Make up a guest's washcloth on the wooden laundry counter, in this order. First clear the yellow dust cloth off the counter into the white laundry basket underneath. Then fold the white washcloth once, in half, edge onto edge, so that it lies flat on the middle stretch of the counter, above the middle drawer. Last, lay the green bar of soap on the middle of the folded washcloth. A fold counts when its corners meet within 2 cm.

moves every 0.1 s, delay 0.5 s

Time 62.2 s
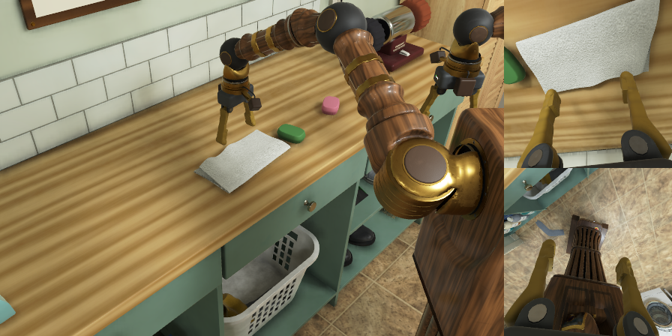C537 R607638470500600500600500499100e679566452 L491667507500600500435500424099e542579457

L495513493500500500487
L490528489
L485540485
L485540484
L488534485501500500500
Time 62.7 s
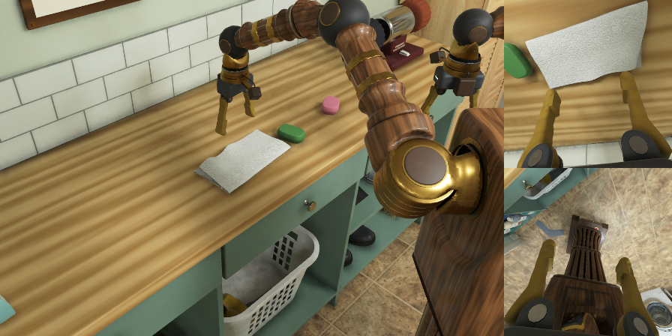C537 R607638470500600500600500499100e679567452 L491661507500600500435500424099e542576456

L491526488
L492521490
L493517491
L496512493
L498505495
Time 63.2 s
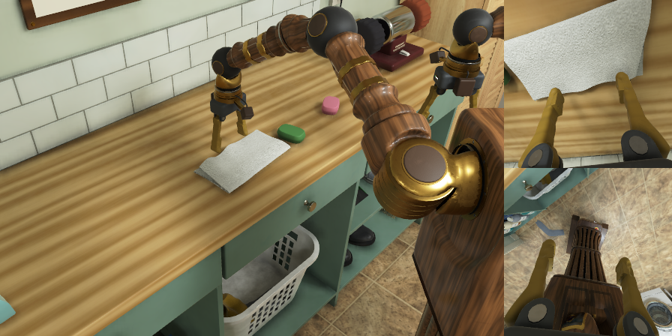C537 R607638470500600500600500499100e679567452 L486674503500600499435500424086e538581457

hold
hold
hold
L500502496500500500514
hold
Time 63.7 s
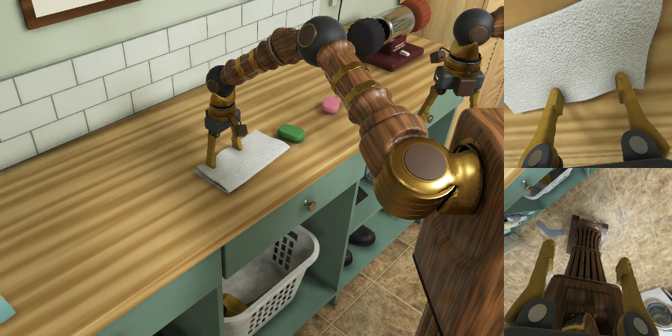C537 R607638470500600500600500499100e679566452 L483682501500600500435500424086e533586457

hold
hold
L501498498
L502486499e505512507
L503473500
